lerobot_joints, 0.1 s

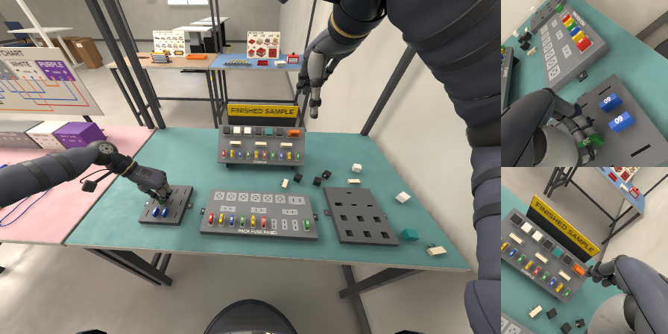R joints 104 33 -59 106 -104 112 -115, 494 -123 399, 0 0 -100, 100 0 0, 96, tips 15 -12 123, 21 106 124, 4 106 125, -13 107 122, -28 104 102. L joints 85 67 -101 88 127 -67 -85, 480 327 44, 0 0 -100, 6 100 0, 5, tips 15 -37 124, 24 -56 125, 6 -56 125, -10 -40 60, -21 -39 54. Torso joints 689. Base. Head 0 45. Camera 132 0 553, 71 0 -71, 0 -100 0
{"right_j1.pos": 104.4, "right_j2.pos": 33.3, "right_j3.pos": -58.9, "right_j4.pos": 106.0, "right_j5.pos": -104.2, "right_j6.pos": 111.9, "right_j7.pos": -115.3, "right_grip.pos": 100, "right_thumb_x.pos": 14.9, "right_thumb_y.pos": -12.0, "right_thumb_z.pos": 123.1, "right_index_x.pos": 21.1, "right_index_y.pos": 105.7, "right_index_z.pos": 124.2, "right_middle_x.pos": 3.9, "right_middle_y.pos": 106.2, "right_middle_z.pos": 125.3, "right_ring_x.pos": -12.5, "right_ring_y.pos": 106.7, "right_ring_z.pos": 121.6, "right_little_x.pos": -28.2, "right_little_y.pos": 104.4, "right_little_z.pos": 102.2, "left_j1.pos": 85.4, "left_j2.pos": 66.9, "left_j3.pos": -101.4, "left_j4.pos": 88.2, "left_j5.pos": 127.0, "left_j6.pos": -66.7, "left_j7.pos": -85.1, "left_grip.pos": 5, "left_thumb_x.pos": 14.9, "left_thumb_y.pos": -36.7, "left_thumb_z.pos": 124.0, "left_index_x.pos": 23.9, "left_index_y.pos": -56.4, "left_index_z.pos": 125.3, "left_middle_x.pos": 6.0, "left_middle_y.pos": -56.5, "left_middle_z.pos": 125.0, "left_ring_x.pos": -9.6, "left_ring_y.pos": -39.9, "left_ring_z.pos": 59.7, "left_little_x.pos": -20.9, "left_little_y.pos": -39.2, "left_little_z.pos": 54.4, "t1.pos": 689.4, "forward.pos": 0.0, "left.pos": 0.0, "turn_left.pos": 0.0, "pan.pos": 0.1, "tilt.pos": 45.0}

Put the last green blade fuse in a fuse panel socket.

{"right_j1.pos": 104.4, "right_j2.pos": 33.3, "right_j3.pos": -58.9, "right_j4.pos": 106.0, "right_j5.pos": -104.2, "right_j6.pos": 111.9, "right_j7.pos": -115.3, "right_grip.pos": 100, "right_thumb_x.pos": 14.9, "right_thumb_y.pos": -11.9, "right_thumb_z.pos": 123.1, "right_index_x.pos": 21.1, "right_index_y.pos": 105.6, "right_index_z.pos": 124.2, "right_middle_x.pos": 3.9, "right_middle_y.pos": 106.2, "right_middle_z.pos": 125.3, "right_ring_x.pos": -12.6, "right_ring_y.pos": 106.7, "right_ring_z.pos": 121.6, "right_little_x.pos": -28.2, "right_little_y.pos": 104.3, "right_little_z.pos": 102.2, "left_j1.pos": 85.7, "left_j2.pos": 67.1, "left_j3.pos": -101.3, "left_j4.pos": 88.7, "left_j5.pos": 126.8, "left_j6.pos": -66.8, "left_j7.pos": -84.7, "left_grip.pos": 0, "left_thumb_x.pos": 15.9, "left_thumb_y.pos": -47.9, "left_thumb_z.pos": 120.5, "left_index_x.pos": 22.9, "left_index_y.pos": -51.4, "left_index_z.pos": 123.6, "left_middle_x.pos": 5.7, "left_middle_y.pos": -51.2, "left_middle_z.pos": 122.7, "left_ring_x.pos": -9.6, "left_ring_y.pos": -40.1, "left_ring_z.pos": 57.6, "left_little_x.pos": -20.6, "left_little_y.pos": -39.3, "left_little_z.pos": 53.7, "t1.pos": 689.5, "forward.pos": 0.0, "left.pos": 0.0, "turn_left.pos": 0.0, "pan.pos": 0.1, "tilt.pos": 45.0}
